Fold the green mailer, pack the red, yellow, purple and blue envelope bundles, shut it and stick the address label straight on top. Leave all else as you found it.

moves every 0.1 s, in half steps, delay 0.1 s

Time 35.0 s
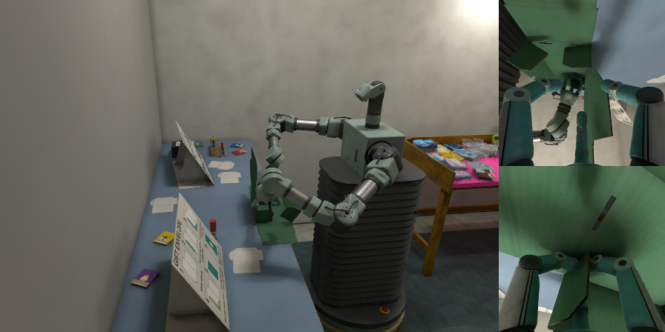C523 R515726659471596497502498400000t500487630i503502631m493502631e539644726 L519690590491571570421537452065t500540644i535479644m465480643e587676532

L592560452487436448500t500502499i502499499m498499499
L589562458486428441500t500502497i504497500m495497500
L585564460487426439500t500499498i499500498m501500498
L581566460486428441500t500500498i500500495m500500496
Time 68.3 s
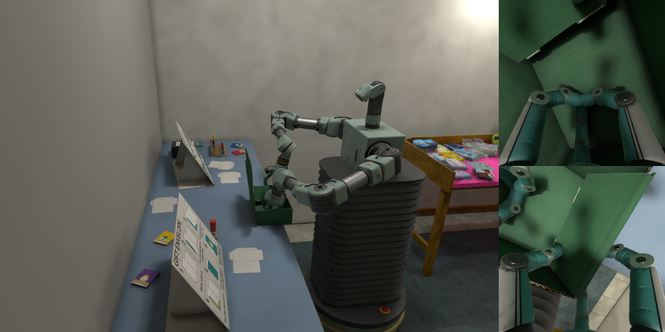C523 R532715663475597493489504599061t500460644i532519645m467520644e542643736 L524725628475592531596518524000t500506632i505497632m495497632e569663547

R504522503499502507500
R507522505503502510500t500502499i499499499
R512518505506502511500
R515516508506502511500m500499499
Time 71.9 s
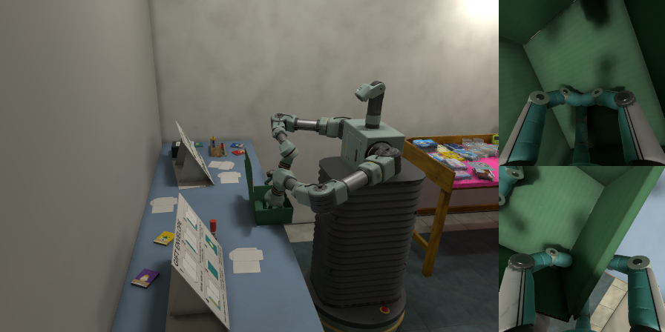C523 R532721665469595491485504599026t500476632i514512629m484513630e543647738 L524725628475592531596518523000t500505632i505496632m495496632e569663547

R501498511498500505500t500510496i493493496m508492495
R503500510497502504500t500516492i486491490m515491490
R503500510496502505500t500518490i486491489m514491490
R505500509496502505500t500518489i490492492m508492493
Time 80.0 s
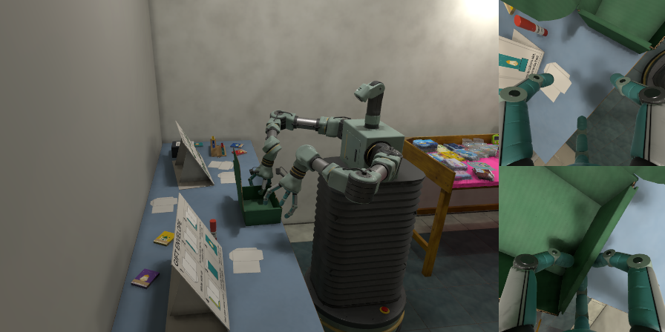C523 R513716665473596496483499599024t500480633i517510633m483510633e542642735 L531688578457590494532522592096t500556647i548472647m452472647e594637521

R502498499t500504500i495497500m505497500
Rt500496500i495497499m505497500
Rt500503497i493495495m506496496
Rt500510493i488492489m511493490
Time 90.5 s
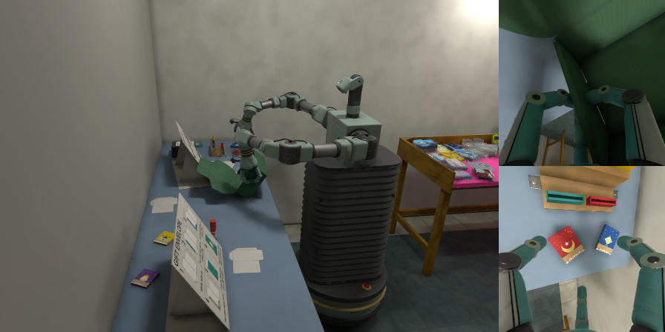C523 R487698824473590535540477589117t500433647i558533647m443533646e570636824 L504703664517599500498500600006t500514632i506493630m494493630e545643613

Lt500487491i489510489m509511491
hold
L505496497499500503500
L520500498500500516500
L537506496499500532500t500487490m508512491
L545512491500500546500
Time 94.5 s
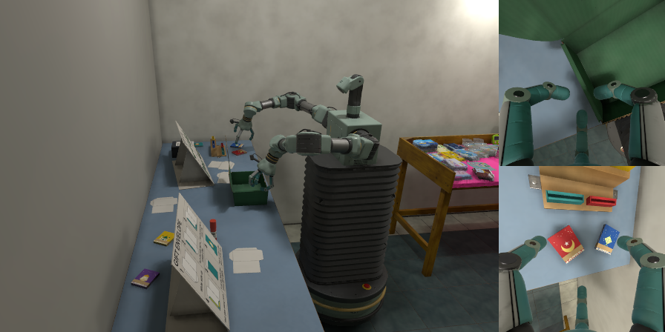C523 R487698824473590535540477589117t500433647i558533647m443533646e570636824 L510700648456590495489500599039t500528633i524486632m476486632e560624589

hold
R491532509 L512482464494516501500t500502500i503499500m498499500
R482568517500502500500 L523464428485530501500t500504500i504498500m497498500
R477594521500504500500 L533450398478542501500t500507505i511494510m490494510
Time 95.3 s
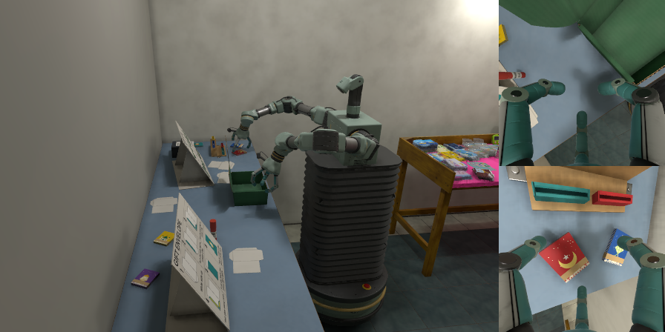C523 R482715828474590536542477588117t500433647i558533647m443533646e564643821 L515691629456590494517515597056t500535639i531482639m469482639e576617574

R501516502t500505500i493496500m505497500 L518484454i512493504
Ri496498500m505497500 Li507496501
R500504504t500506500i493496500m508494500 L499498498497500499500
R499504507t500509500i496498500m505496500
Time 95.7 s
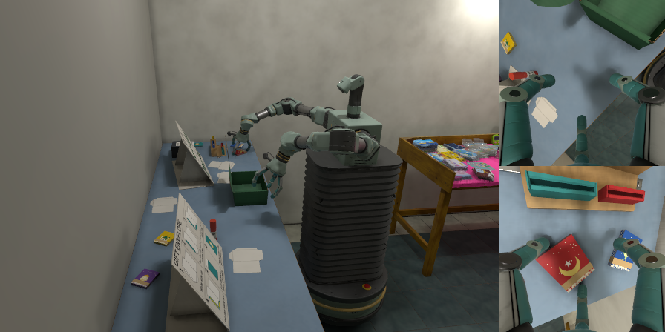C523 R482720828474590535542478588106t500438646i552530647m447532646e563644821 L520688618456590494532521592094t500556647i547473647m453473647e587614568

Rt500510500i493496500m507495500
Rt500509501i490494500 L503498501
R502500504t500495501i490494499m501499501 Lm499500500
Rt500494500i490494494
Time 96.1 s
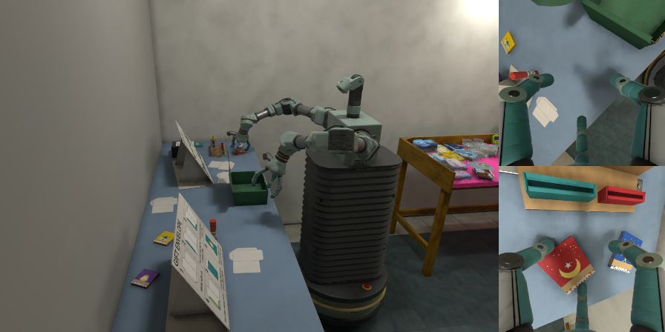C523 R481720829474590535542478588091t500446646i544526647m453528646e563645820 L519688618457590493532522592095t500556647i548472647m452472647e586614568

R500500504t500506500i492495499m512492500
Rt500518498i484491497m523486496
R499498503t500526496i478487495m531481492
R504480500t500526496m526479492
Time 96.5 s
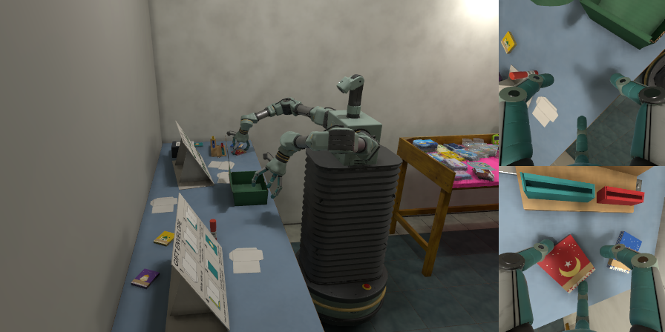C523 R481720829474590535542478588078t500445646i531518644m459528646e563645820 L519688618457590493532522592095t500556647i548472647m452472647e586614568

R507456496t500530495i486492495m524472491
R513426486i494496498m520468491
R519410476t500527495i497499500m519466491
R523400467
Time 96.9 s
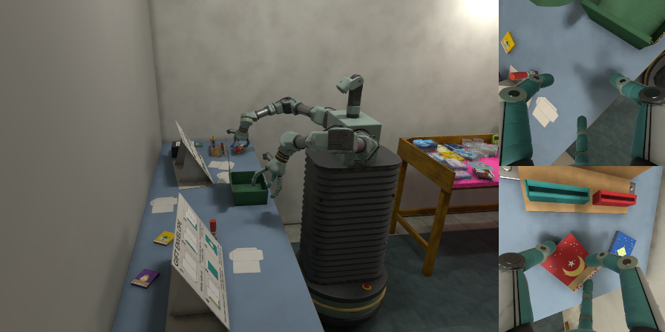C523 R481715829474590535542477588059t500448646i512506638m466533645e564642821 L519688619457590493532522592095t500556647i548472647m452472647e586614568

R526402465i501501501m517465491
R521428475
Rt500526496i502501501m516465492
R504486495t500527495i500499500m517465491
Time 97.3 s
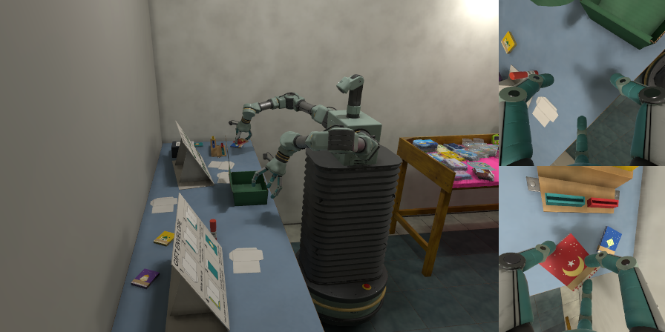C523 R485699824473590536542477588059t500448646i511507639m465532646e568636823 L519688618457590493532522592095t500556647i548472647m452472647e586614568

hold
Ri499499499m518465490
hold
hold
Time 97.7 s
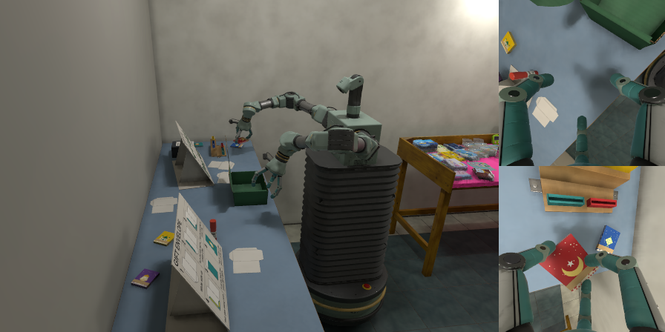C523 R485698824474590536542477588060t500447646i512506639m463531646e568636823 L519688618457590493532522592095t500556647i548472647m452472647e586614568

R503496496t501528495m518464490
L503496496
R503496496
hold
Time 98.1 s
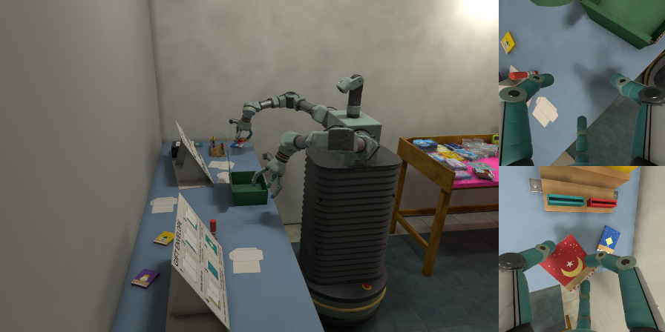C523 R485698823474590536542477588061t500447646i511506638m461529646e568636823 L519688618457590493532522592095t500556647i548472647m452472647e586614568

hold
hold
R508494448500490500500
R512492398500478500500
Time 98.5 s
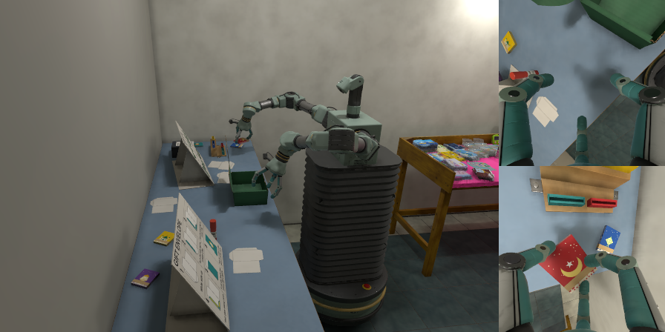C523 R485698823474590536542477588061t500447646i511506638m459529646e568636823 L519688618457590493532522592095t500556647i548472647m452472647e586614568

R517488356500470500500
R518488349501468502500
R517490347500468500500e463478470
R515492348500468500500
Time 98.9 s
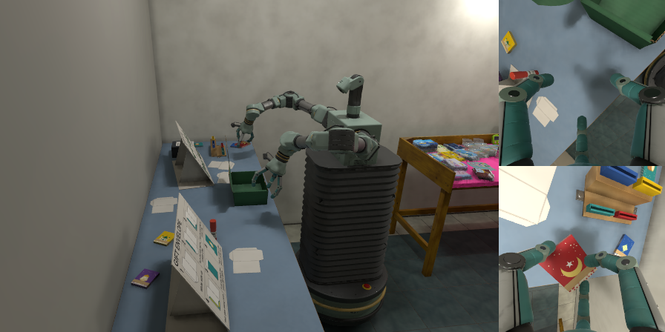C523 R488697800468589531527477594061t500447646i511506638m459529646e566634822 L519688618457590493532522592095t500556647i548472647m452472647e586614568

R516492350499468498500
R517490352499468498500
R520490353498468501500t501528495m520465490
R521488350498468501500
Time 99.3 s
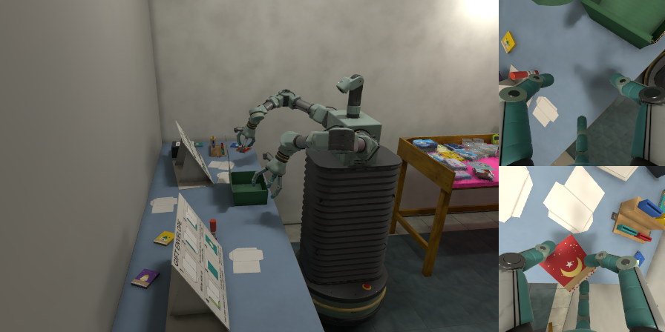C523 R490696774463590525508477597061t500447646i511506638m459529646e558630814 L519688618457590493532522592095t500556647i548472647m452472647e586614568

R520488348498468501500
R515486348499468498500
R515484348500468500500
R515486348500468500500
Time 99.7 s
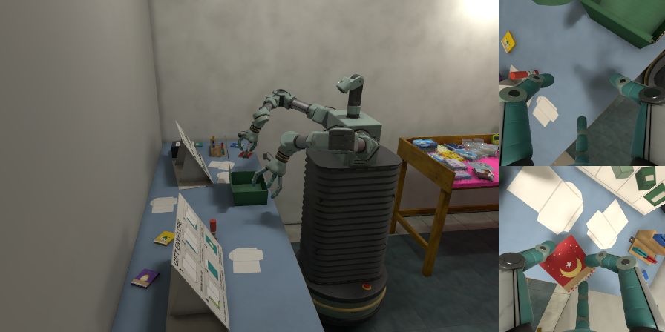C523 R493694748459590517490477597062t500447646i511506638m457528646e548627803 L519688618457590493532522592095t500556647i548472647m452472647e586614568

R518486349500468500500
R517488352499468498500
R517486352498468501500
R519488351498468501500
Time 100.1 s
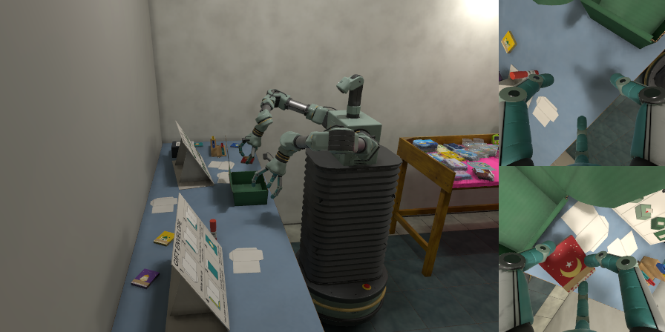C523 R495692722457590509472477593062t500447646i511506638m457528646e538624786 L519688618457590493532522592095t500556647i548472647m452472647e586614568

R519488351498468501500
R519492355500468500500
R517506368500472500500
R515528385500476500500
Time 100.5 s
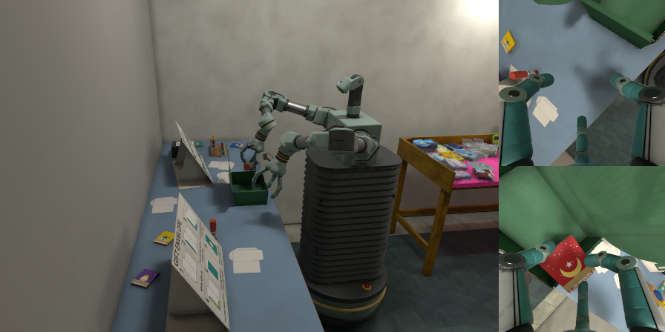C523 R498691696455590501455477586062t500447646i511506638m457528646e531623767 L519688618457590493532522592095t500556647i548472647m452472647e586614568

R510560410497484499500
R505586434497490499500
R501604456498494501500
R501606472
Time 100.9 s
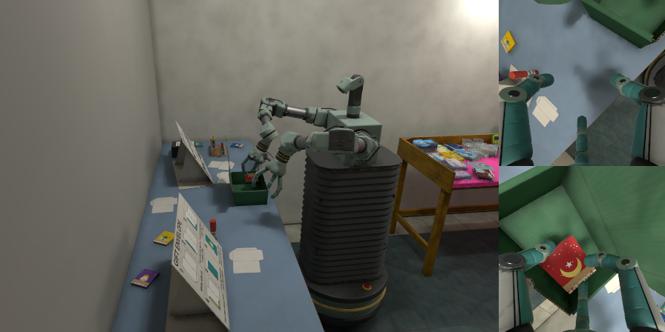C523 R500702680456590496447477582062t500447646i511506638m457528646e528629752 L519688618457590493532522592095t500556647i548472647m452472647e586614568

R503594485
R503572496t501521497m521476494
R503542501t500507500m507492500
R502518504t500499500i501500500m499500500
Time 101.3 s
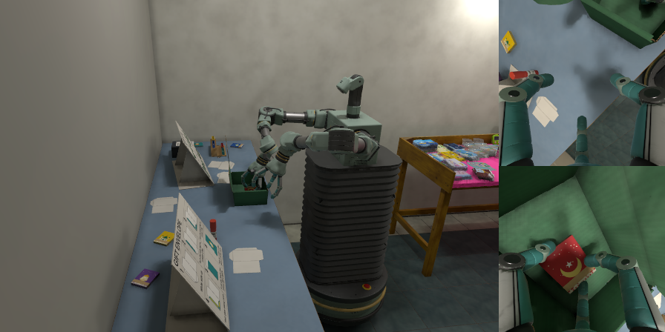C523 R500717677456590496446477581062t500447646i511506638m457528646e526640746 L519688618457590493532522592095t500556647i548472647m452472647e586614568

Rt500498500i502501500m497500500
Rt500497500i504502500m497500500
Rt500496500i504503500m497501500
Rt500488500i514509497m489504500
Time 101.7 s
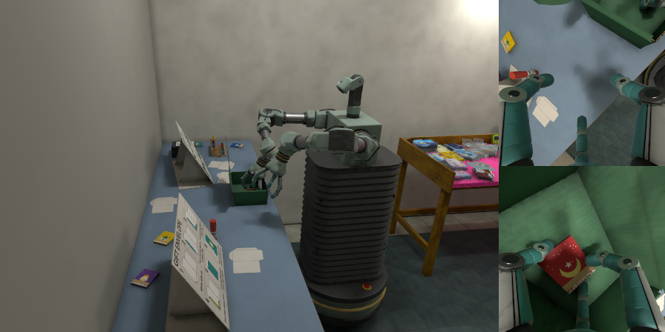C523 R500719678456589496446477581069t500444646i514507638m454530647e526642746 L519688618457590493532522592095t500556647i548472647m452472647e586614568

Rt500481500i525515508m484507500
Ri527516509m488505500
Ri527515507
Rt500492498i518511502m496500499
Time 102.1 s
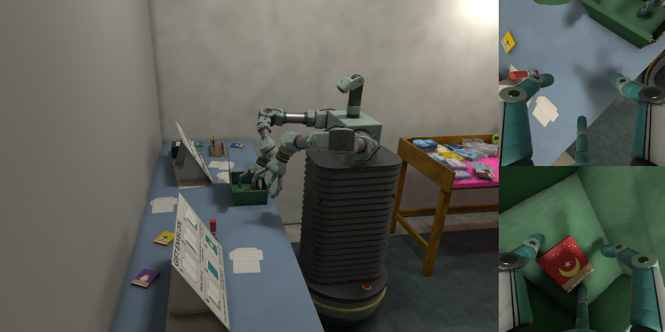C523 R500718678456589496446477581108t500427647i539523646m442535647e526642747 L519688618457590493532522592095t500556647i548472647m452472647e586614568

Rt500493498i511506500m496500499
R503498501t500504500m499498499
R504472503t500515501i501501500m503496500
R505440504
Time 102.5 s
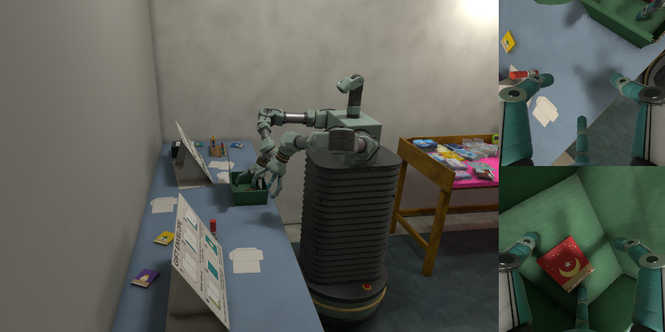C523 R500718677456590496446477581121t500425646i553531646m441535646e526642747 L519688618457590493532522592095t500556647i548472647m452472647e586614568

R504406507m505497500
R508388510
R507380512
R505386513t500498500i499499500m502499500
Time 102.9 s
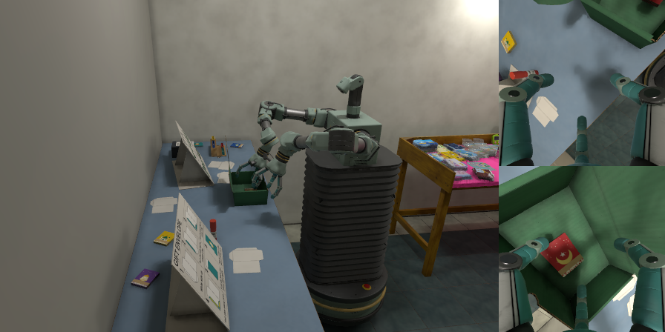C523 R500703678455589496446477581109t500437647i553531647m446531646e527633748 L519688618457590493532522592095t500556647i548472647m452472647e586614568

R504418511t500502501i493496501m508496501
Rt500501500i501500500m501500500
R502486504t500502500i502501500
hold
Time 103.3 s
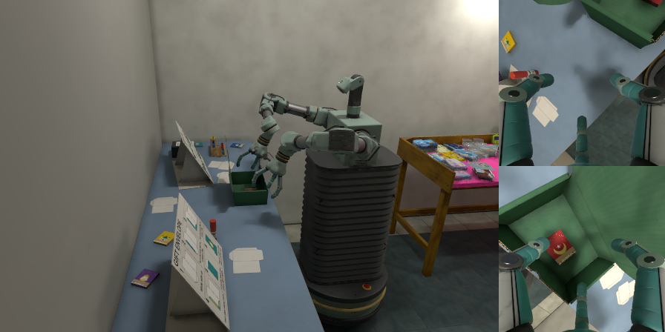C523 R501691680456589496446477581104t500438647i551530647m450529647e529623751 L519688618457590493532522592095t500556647i548472647m452472647e586614568

Rm498501500
hold
hold
R502498504
R501500506
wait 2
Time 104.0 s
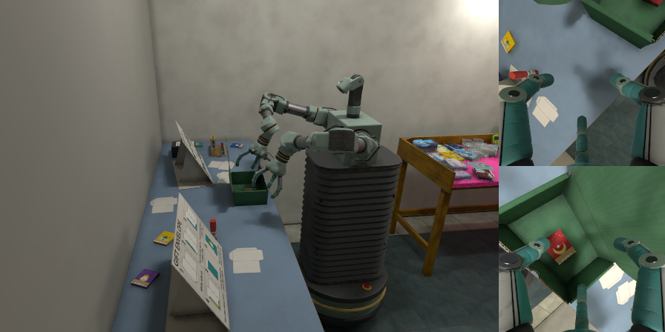C523 R501691680456589496446477581107t500438647i553531647m447531647e529622751 L519688618457590493532522592095t500556647i548472647m452472647e586614568

hold
R503494555 L521456505
R505492609500498500500 L538412507
R505488652 L550376512
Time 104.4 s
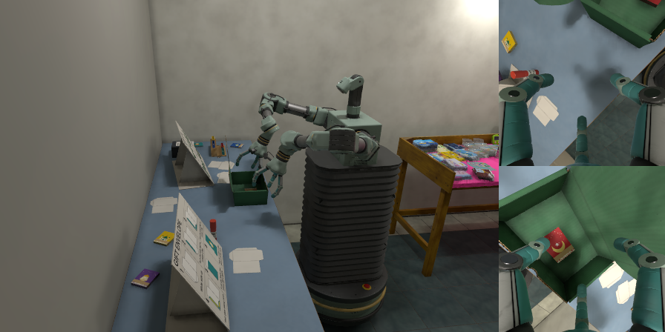C523 R500691684456590496446477581107t500438647i553531647m447531647e529622753 L521685618457590494532522592096t500556647i548472647m452472647e587613568

R511488662500496500500 L550370516
R510488661 L549372514
R510488656 L549376507
R509488655500498500500 L552374504
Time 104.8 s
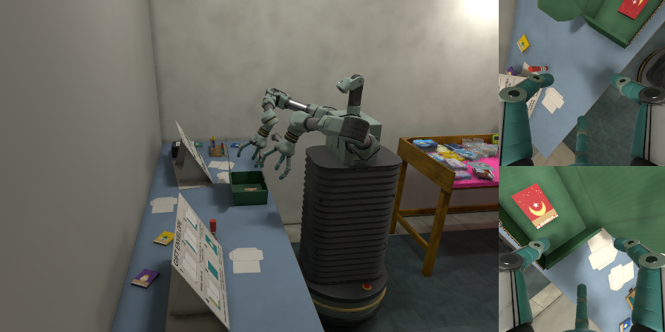C523 R501689712455589495444477580107t500438647i553531647m447531647e535622779 L529663620456590493532522592096t500556647i548472647m452472647e597603568

R510492647 L550376504e554448511
R509494604500498500500 L539410504e539460513
R506498553 L521452505
L507486501
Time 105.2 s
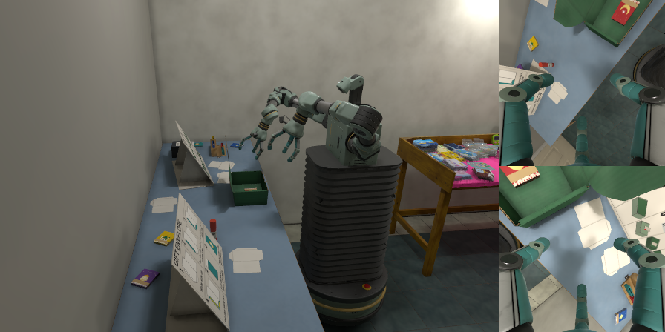C523 R503688734455589494443477579107t500438647i553531647m447531647e548624803 L537644621456590494532522592096t500556647i548472647m452472647e606595569

hold
hold
hold
R504496503500500500500
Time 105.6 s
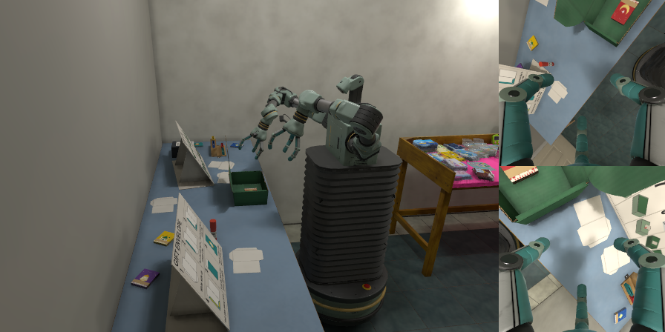C523 R502688734456589494443477579107t500438647i553531647m447531647e549624804 L536644620457590493532522592096t500556647i548472647m452472647e607594569

L504496503
L502496504
hold
hold
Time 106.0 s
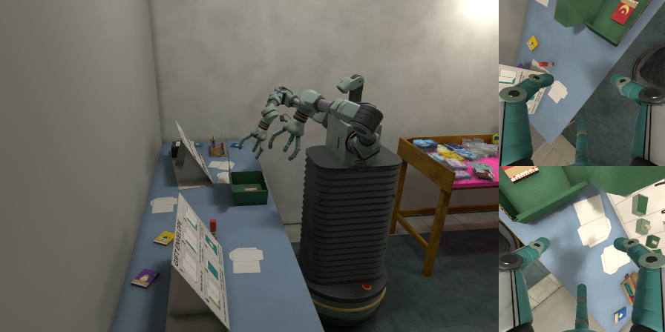C523 R503688735456590494443477579107t500438647i553531647m447531647e550624804 L537644621457590493532522592096t500556647i548472647m452472647e607594570

R502496499 L503498501
hold
hold
B500501497
B501504489
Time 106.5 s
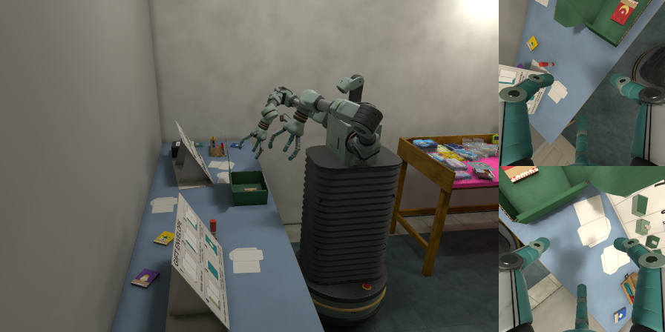C523 R503688734456590494443477579107t500438647i553531647m447531647e549624804 L537644621457590493532522592096t500556647i548472647m452472647e607594570

B503508477
B505512465
B507515454
B508519443
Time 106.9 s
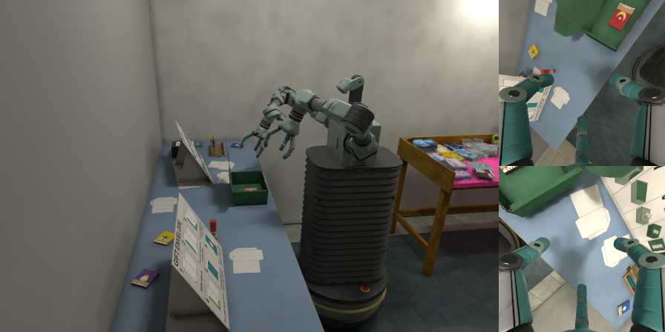C523 R505688741455590498449477583107t500438647i553531647m447531647e555624806 L531644625456590497539522589096t500556647i548472647m452472647e599594569

R502498499 B509522434
B510524428
B511526423
B512527420
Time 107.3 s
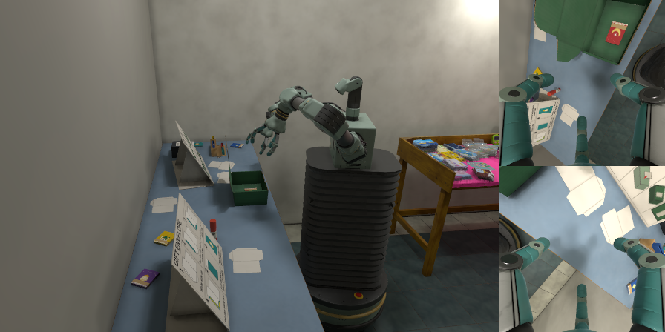C523 R513688755456590506466477591107t500438647i553531647m447531647e574624810 L516644637456590505555522580096t500556647i548472647m452472647e574594568

B512527418
B512527420
B511526423
B510524428
